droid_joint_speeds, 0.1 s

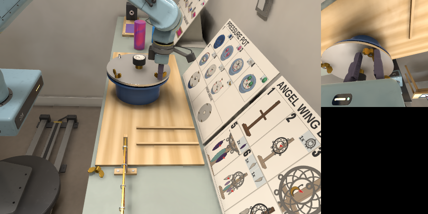R joints -4 42 -11 79 -11 71 161, 655 -25 136, 0 0 -100, -15 -99 0, 30. Torso joints 448. Base. Camera 565 -737 549, 11 79 -60, 99 -8 8

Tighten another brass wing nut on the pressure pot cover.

[0.01, -0.02, -0.01, -0.03, -0.02, 0.07, -0.04, 0.59, -0.001, 0.000, 0.000, 0.00]
